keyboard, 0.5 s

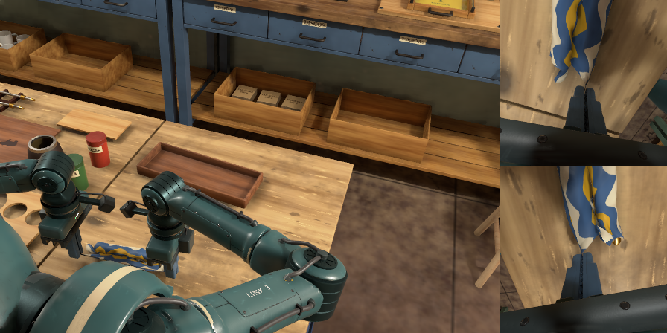R -127 783 625, 0 100 1, 20 -1 98, 2. L -328 782 669, 0 100 0, -20 0 -98, 2. Base. Camera 816, 2 63 77, 100 -4 0

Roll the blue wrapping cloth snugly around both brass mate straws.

R> d6 r11 w9 x2 L> a1 r11 w11 x2
